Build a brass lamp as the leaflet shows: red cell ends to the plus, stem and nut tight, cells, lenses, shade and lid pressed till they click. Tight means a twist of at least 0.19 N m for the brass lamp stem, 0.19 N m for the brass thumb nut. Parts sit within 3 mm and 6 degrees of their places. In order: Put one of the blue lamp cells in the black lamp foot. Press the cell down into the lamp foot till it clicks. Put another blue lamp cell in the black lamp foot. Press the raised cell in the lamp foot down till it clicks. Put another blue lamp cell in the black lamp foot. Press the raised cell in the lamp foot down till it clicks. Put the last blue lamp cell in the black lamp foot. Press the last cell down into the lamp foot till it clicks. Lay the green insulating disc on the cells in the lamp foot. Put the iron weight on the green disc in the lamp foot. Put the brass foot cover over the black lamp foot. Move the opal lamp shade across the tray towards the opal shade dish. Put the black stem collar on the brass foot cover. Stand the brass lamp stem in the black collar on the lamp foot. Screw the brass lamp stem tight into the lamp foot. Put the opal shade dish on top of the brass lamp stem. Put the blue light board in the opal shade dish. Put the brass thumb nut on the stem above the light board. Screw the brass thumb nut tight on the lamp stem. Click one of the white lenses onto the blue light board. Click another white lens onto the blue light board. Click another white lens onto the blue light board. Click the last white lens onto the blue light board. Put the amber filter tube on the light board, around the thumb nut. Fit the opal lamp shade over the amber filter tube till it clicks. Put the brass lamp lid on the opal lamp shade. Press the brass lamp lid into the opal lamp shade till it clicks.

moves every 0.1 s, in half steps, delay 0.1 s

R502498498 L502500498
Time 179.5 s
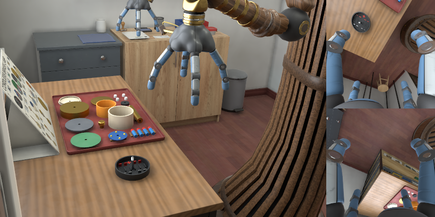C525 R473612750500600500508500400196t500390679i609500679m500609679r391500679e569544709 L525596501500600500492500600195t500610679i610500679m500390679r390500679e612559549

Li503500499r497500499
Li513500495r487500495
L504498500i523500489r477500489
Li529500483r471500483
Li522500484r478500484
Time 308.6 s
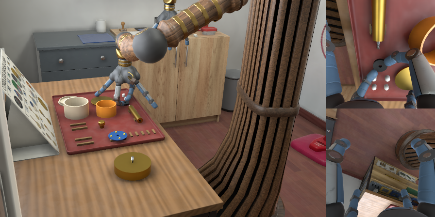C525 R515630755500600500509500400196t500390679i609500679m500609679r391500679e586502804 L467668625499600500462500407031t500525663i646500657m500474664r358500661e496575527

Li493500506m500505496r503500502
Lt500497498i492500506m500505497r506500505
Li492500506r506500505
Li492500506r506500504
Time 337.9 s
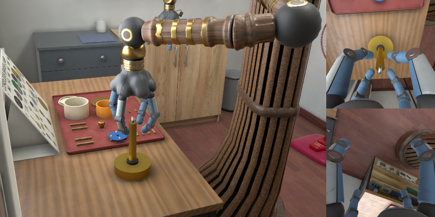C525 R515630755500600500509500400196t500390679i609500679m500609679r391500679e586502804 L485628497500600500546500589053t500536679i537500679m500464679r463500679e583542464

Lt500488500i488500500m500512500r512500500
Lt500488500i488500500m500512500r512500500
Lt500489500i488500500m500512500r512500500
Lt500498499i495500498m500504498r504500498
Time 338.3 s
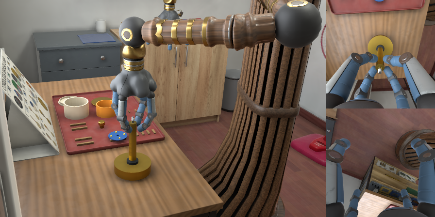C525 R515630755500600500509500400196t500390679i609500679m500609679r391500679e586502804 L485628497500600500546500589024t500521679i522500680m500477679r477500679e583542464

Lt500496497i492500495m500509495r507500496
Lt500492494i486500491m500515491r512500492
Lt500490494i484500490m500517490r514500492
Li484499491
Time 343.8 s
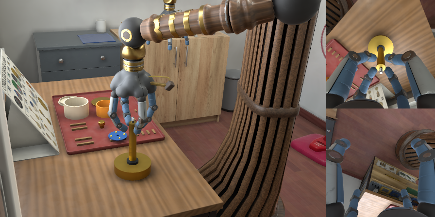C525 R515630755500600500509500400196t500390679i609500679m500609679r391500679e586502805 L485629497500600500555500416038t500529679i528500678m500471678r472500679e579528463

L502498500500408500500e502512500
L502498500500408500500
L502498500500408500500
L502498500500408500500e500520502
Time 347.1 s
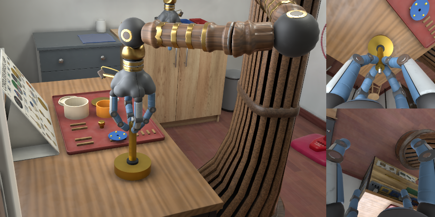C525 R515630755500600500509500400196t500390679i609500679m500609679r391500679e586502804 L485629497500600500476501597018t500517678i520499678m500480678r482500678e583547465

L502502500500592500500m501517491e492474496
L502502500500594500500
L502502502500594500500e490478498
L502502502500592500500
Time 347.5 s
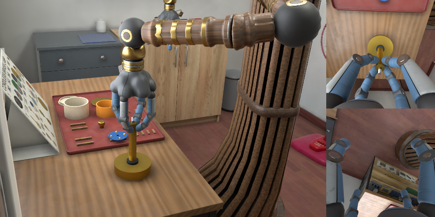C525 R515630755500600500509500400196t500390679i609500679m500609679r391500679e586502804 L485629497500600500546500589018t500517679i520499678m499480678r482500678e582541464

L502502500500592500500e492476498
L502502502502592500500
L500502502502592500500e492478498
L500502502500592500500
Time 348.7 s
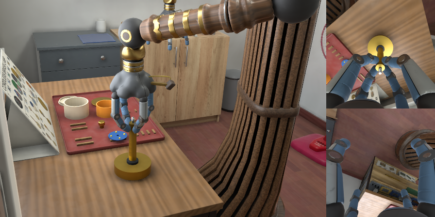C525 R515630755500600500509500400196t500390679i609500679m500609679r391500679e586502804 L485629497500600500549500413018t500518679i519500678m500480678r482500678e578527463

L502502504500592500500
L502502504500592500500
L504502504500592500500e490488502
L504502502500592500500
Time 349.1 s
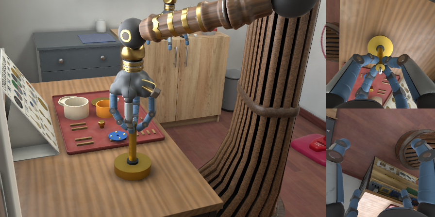C525 R515630755500600500509500400196t500390679i609500679m500609679r391500679e586502805 L484629497500600500480500402018t500518679i520500678m500480678r482500678e577524463

L504502502502594500500e490490502
L504502502502594500500
L504502502500592500500
L504502502500592500500e490488502
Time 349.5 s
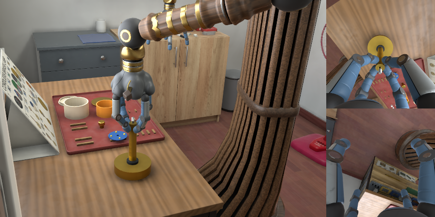C525 R515630755500600500509500400196t500390679i609500679m500609679r391500679e586502805 L484629497500600500420500440018t500518679i520500678m500480678r482500678e576521463

L504502502500592500500
L504502502500592500500t500487493i483500490r514499493
L502502502500574500500
L502502502500538500500
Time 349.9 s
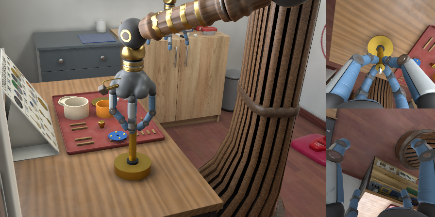C525 R515630755500600500509500400196t500390679i609500679m500609679r391500679e586502804 L484629497500600500400500507018t500518679i520500678m500480678r482500678e575518464

hold
hold
L504500500t500490494i486500492m501514492r511500494
Lt500496498i494500497m500506497r504500498
Lt500501500i501500500m500499500r499500500
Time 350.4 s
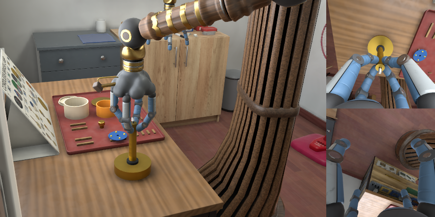C525 R515630755500600500509500400196t500390679i609500679m500609679r391500679e586502804 L484629497500600500403500524018t500518679i520500678m500480678r482500678e575518464

L502498500500492500500t500501500i501500500m500499500r499500500
L502498500500460500500t500501500i501500500m500498500r498500500e498500500
L502500500500424500500t500502500i502500500m500498500r498500500
L502498500500410500500t500506500i505500500m500495500r495500500e498508500
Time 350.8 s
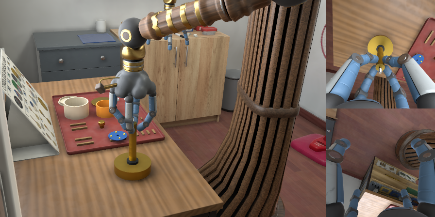C525 R515630755500600500509500400196t500390679i609500679m500609679r391500679e586502804 L485629497500600500400500502023t500520679i522501679m501478679r480500678e575518464

L502498500500408500500t500509499i508499500m500493500r493500500
L502498500500408500500t500507499i505500500m500495500r493500500e498508500
L502500500500408500500t500503500
L502498500500408500500
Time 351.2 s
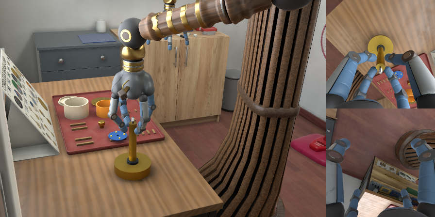C525 R515630755500600500509500400196t500390679i609500679m500609679r391500679e586502804 L485629497500600500423500436037t500529679i529500679m501472679r473500678e576520463

L502498500500406500500e500512500
L502498500500406500500
L502500500500408500500
L502500500500408500500e500510500
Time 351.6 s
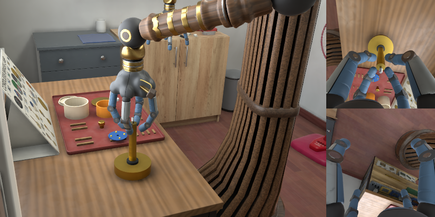C525 R515630755500600500509500400196t500390679i609500679m500609679r391500679e586502804 L485629497500600500484501401038t500529679i529500679m501472679r471500678e577523463

L502498500500408500500
L502498502500408500500
L502500502500408500500
L502500500500408500500e502514500
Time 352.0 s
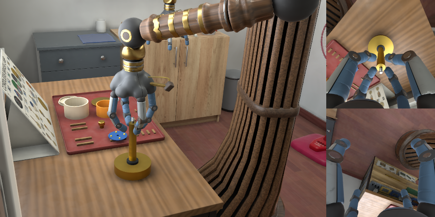C525 R515630755500600500509500400196t500390679i609500679m500609679r391500679e586502804 L485629497500600501553500415038t500529679i529500679m501472679r471500678e578526463

L504498500500408500500
L502498502500408500500
L502500502500408500500e502514500
L502498500500408500500
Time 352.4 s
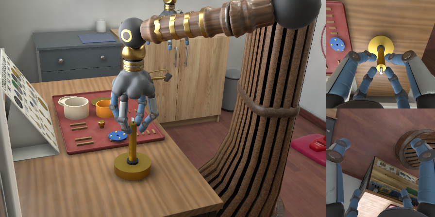C525 R515630755500600500509500400196t500390679i609500679m500609679r391500679e586502804 L485629498500600500596500471038t500529679i529500679m501472679r471500678e579530463

L502498500500408500500
L502498500500408500500e500520502
L504500500500408500500
L502498500500408500500e502520502
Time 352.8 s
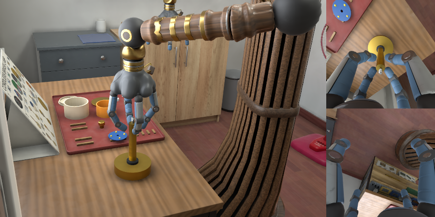C525 R515630755500600500509500400196t500390679i609500679m500609679r391500679e586502804 L485629497500600500591500541038t500529679i529500679m501472679r471500678e580534463

L502500502500408500500
L502498502500408500500e504522502
L502498502500408500500
L502498500498408500500e504522502
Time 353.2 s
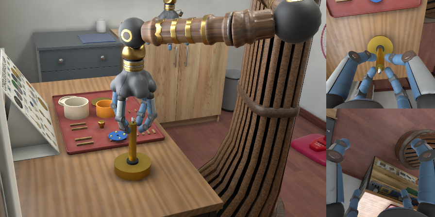C525 R515630755500600500509500400196t500390679i609500679m500609679r391500679e586502804 L485629498500600501542499591038t500529679i529500679m501472679r471500678e582539464

L502500500498408500500
L502500502500408500500e502526504
L500500502500406500500
L502498500500406500500e500528506
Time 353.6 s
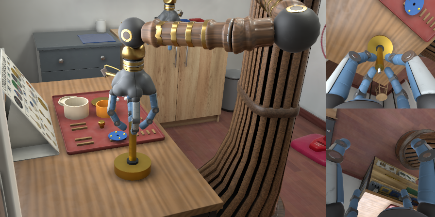C525 R515630755500600500509500400196t500390679i609500679m500609679r391500679e586502804 L485629498500600500472500596038t500529679i529500679m501472679r471500678e583545465

L502498500500406502500t500499500i499500500
L502498500498430502500t500493500i494500500m499506500r505500501e502518504
L502500500500470500500t500488500i488500500m499512500r511500501
L502500500500494500500t500489500i489500500m500512500r512500500
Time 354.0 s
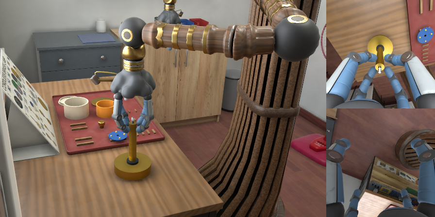C525 R515630755500600500509500400196t500390679i609500679m500609679r391500679e586502804 L485629498500600500423500564031t500525679i526500679m500474679r473500679e584550466

Li494500499m500506499r507500499
Lt500497498i495499497m500505497r504500497
Lt500493495i488499493m501511493r509500494
Lt500491494i486500492m501514492r511500494
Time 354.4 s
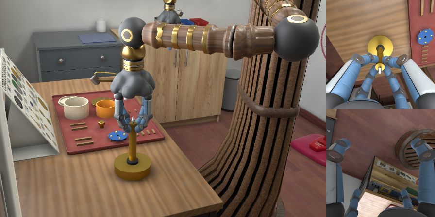C525 R515630755500600500509500400196t500390679i609500679m500609679r391500679e586502804 L485629497500600500423500564020t500519680i521500680m500479680r481500679e584550466

Li487500493m501513493r509500495
L502498502500526500500i486500493m501513493r510500495
L502500502500566500500m501514493
L502500502500590500500t500491495i485500492m501515492r511499494e492470494
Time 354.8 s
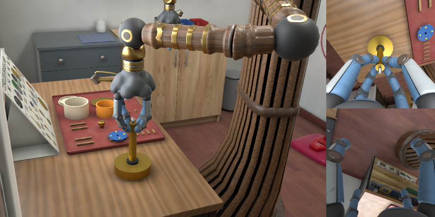C525 R515630755500600500509500400196t500390679i609500679m500609679r391500679e586502804 L485629497500600500434500575018t500518679i520500679m499480679r482500678e584550466

L502502502500594500500t500489494i483500491m502517491r513499493
L502502502500594500500t500488494i481500490m502519490r515499492e490472496
L502502500502594500500
L502502500502592500500e494474496
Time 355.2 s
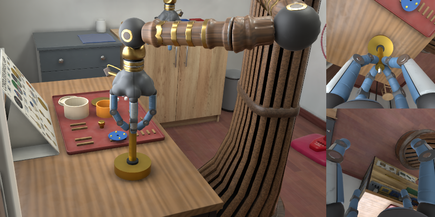C525 R515630755500600500509500400196t500390679i609500679m500609679r391500679e586502804 L485629497500600500500500600018t500517678i520500679m499480679r482500678e582543464

L502502502500592500500
L502502502500592500500
L502502502500592500500e492476498
L502502502500594500500
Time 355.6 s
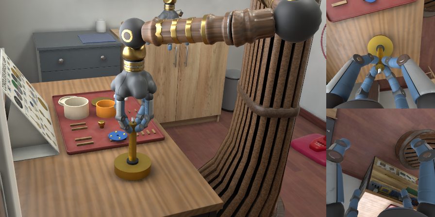C525 R515630755500600500509500400196t500390679i609500679m500609679r391500679e586502804 L485629497500600500565500576018t500517678i520500679m499480679r482500678e582538464

L500502502502594498500m503519489
L500502502502592498500e492482498
L502502502500592500500
L502502502500592500500e490482500
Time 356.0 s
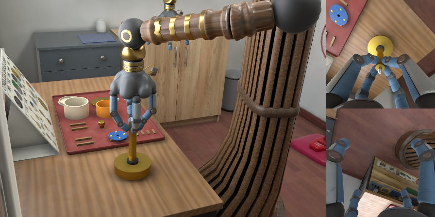C525 R515630755500600500509500400196t500390679i609500679m500609679r391500679e586502804 L485629497500600500599500514018t500517679i519500679m499480679r482500678e580533463

L502502504500592500500
L502502504500592500500m504519489r514498492e492486500
L502502504502594500500
L502502504502594500500e492484500
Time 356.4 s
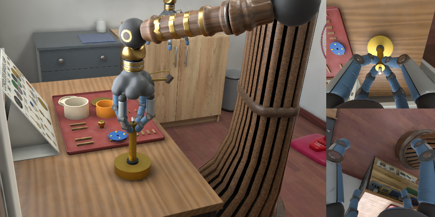C525 R515630755500600500509500400196t500390679i609500679m500609679r391500679e586502804 L485629497500600500584500445018t500517679i519500679m499480679r482500678e579529463

L502502502500592500500
L502502502500592500500
L502502504500592500500e492484500
L502502504500592500500
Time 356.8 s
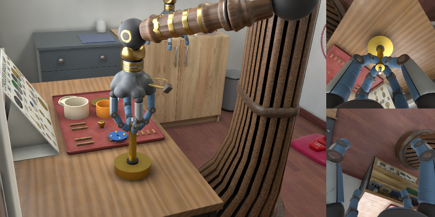C525 R515630755500600500509500400196t500390679i609500679m500609679r391500679e586502804 L484629497500600500527500404018t500518679i519500679m499480679r482500678e578526463

L504502504500594500500t500488493i482500489m505519489r514498493
L504502504500594500500e490490502
L504502504500592500500
L504502502502592500500
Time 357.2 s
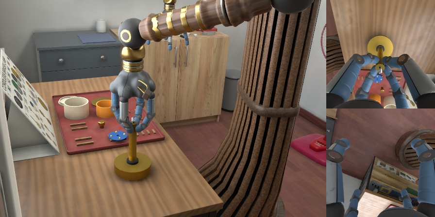C525 R515630755500600500509500400196t500390679i609500679m500609679r391500679e586502805 L484629497500600499457499410018t500518679i520501679m500480679r482500678e576522463

L504502502502592500500r512497494e492492502
L504502502500592500500
L504502502500592500500e490488502
L504502502500592500500
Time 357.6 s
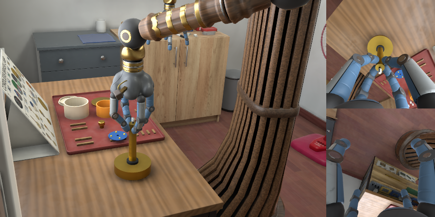C525 R515630755500600500509500400196t500390679i609500679m500609679r391500679e586502804 L484629497500600500408500460018t500518679i520501679m500480679r482500678e575520464

L504502502500592500500
L504502502500580500500e490494502
L504502500500546500500
hold
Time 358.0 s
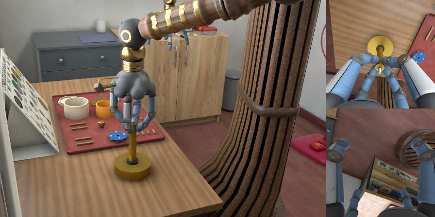C525 R515630755500600500509500400196t500390679i609500679m500609679r391500679e586502804 L484629498500600500402500522018t500518678i520501679m501480679r483500678e574517464

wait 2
L504500500t500492496i487499494m502513494r507499497
Lt500498499i497500499m501503499r502500499
L502498500t500501500i501500500m500499500r499500500
L502498500500492500500t500501500m500499500r499500500
L502500500500460500500t500502499i501500499m500498499r498500499
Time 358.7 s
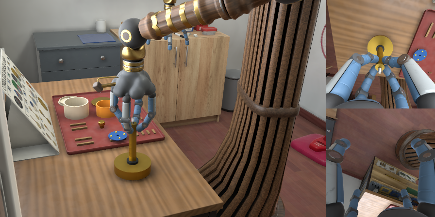C525 R515630755500600500509500400196t500390679i609500679m500609679r391500679e586502805 L484629498500600500403500524020t500519679i522501679m501479679r481500678e574517464

L502498500500424500500t500502499i502500499m500498499r498500499
L502498500500408500500t500507499i507499499m500493499r493500500e498506500
L504498500500408500500t500508500i507499500m500494500r492500501
L502498500500408500500i504499501
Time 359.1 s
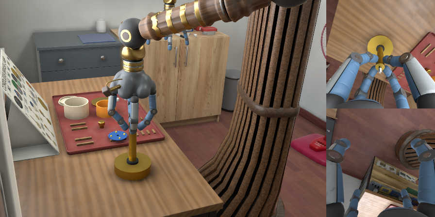C525 R515630755500600500509500400196t500390679i609500679m500609679r391500679e586502804 L484629498500600500403500476027t500523678i525501678m501476678r478500677e575518464

L502500500500408500500m499498501r496500501e498510500
L502500500500408500500
L502498500500408500500
L502498500500408500500e500512500
